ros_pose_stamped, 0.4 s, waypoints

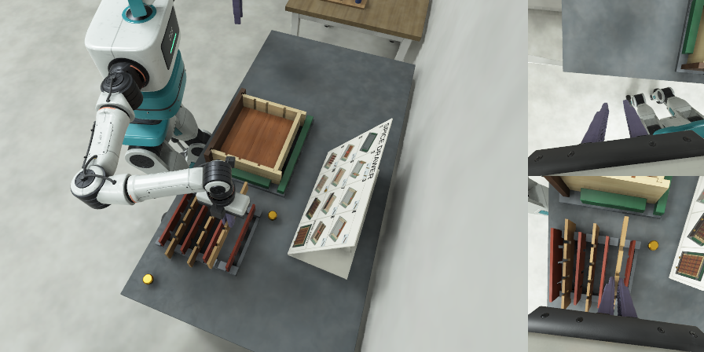R 365 -539 116, 0 0 -100, 95 -32 0, 7. L 331 301 196, 0 0 -100, -9 -100 0, 34. Base. Camera 483 -911 1021, -2 50 -86, 100 4 0
right_pose: {position: {x: 0.3653, y: -0.5391, z: 0.1164}, orientation: {x: 0.811, y: 0.584, z: 0.003, w: 0.000}}
right_gripper: {position: 0.0069}
left_pose: {position: {x: 0.3308, y: 0.3007, z: 0.1958}, orientation: {x: 0.999, y: -0.044, z: 0.001, w: 0.002}}
left_gripper: {position: 0.0344}
base: {forward: 0.0000, left: 0.0000, turn_left: 0.000}

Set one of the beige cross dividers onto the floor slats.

right_pose: {position: {x: 0.3883, y: -0.4734, z: 0.1489}, orientation: {x: 0.812, y: 0.584, z: 0.001, w: -0.001}}
right_gripper: {position: 0.0005}
left_pose: {position: {x: 0.3310, y: 0.3008, z: 0.1957}, orientation: {x: 0.999, y: -0.044, z: 0.001, w: 0.002}}
